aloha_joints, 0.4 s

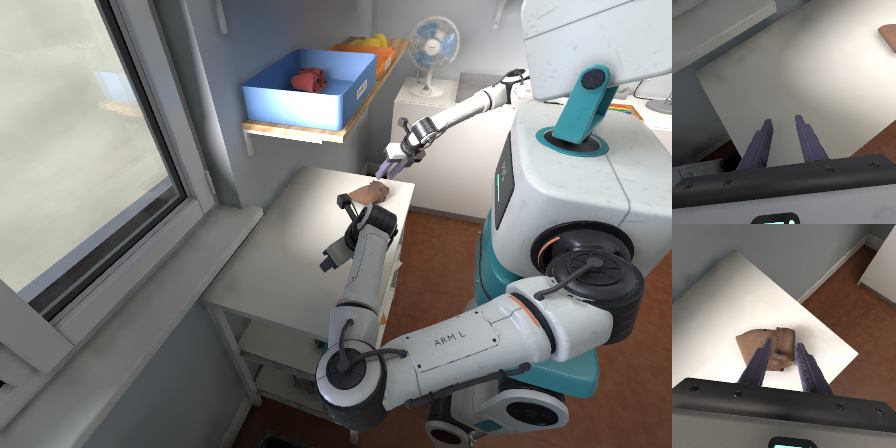R joints 71 85 -93 122 -136 63 105, 445 -446 871, 46 -24 -85, -75 -62 -23, 43. L joints 72 36 -85 121 -133 75 60, 471 46 909, 47 -25 -85, -46 -89 0, 40. Torso joints 375. Base. Camera 254 578 1545, 27 -70 -66, -94 -34 -2
[1.260, 0.622, -1.491, 2.112, -2.321, 1.313, 1.045, 0.31, 1.244, 1.489, -1.620, 2.136, -2.366, 1.104, 1.834, 0.33, 0.375, 0.000, 0.000, 0.000]

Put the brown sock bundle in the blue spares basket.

[1.260, 0.622, -1.491, 2.112, -2.320, 1.313, 1.045, 0.31, 1.314, 1.275, -1.700, 2.158, -2.511, 1.391, 1.848, 0.96, 0.376, 0.000, 0.000, 0.000]
